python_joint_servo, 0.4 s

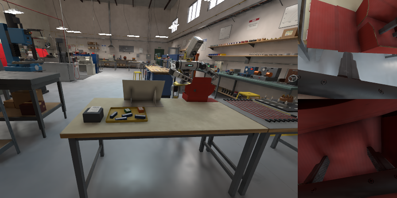R joints 78 17 -106 83 80 -69 68, 443 -47 15, 0 0 -100, 2 -100 0, 89. L joints -23 61 -24 137 11 -40 56, 320 188 48, 63 -36 -69, -24 -93 28, 0. Torso joints 443. Base. Camera 1845 -714 485, -94 9 -32, 8 100 5
right.servo_j([1.354, 0.297, -1.855, 1.448, 1.395, -1.206, 1.193])
right.gripper.move(0.089)
left.servo_j([-0.410, 1.056, -0.419, 2.391, 0.192, -0.700, 0.982])
left.gripper.move(0.000)
torso.move(0.443)
base.move(0.000, 0.000, 0.000)

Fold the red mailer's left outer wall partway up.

right.servo_j([1.332, 0.286, -1.866, 1.422, 1.382, -1.185, 1.186])
right.gripper.move(0.088)
left.servo_j([-0.485, 0.706, -0.457, 2.189, -0.266, -0.621, 0.953])
